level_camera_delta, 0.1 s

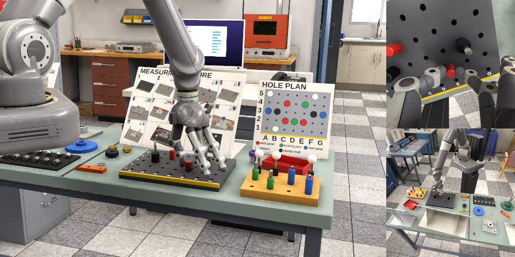R -9 408 1150, 2 100 -1, 73 -2 -68, 13, tips 0 -20 175, 30 104 173, 0 17 178, -30 98 175. Base. Camera 440, 0 26 97, 100 -1 0

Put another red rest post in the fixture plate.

R500501500500500500504t500497500i500500500m500503500r500500500 B500500500
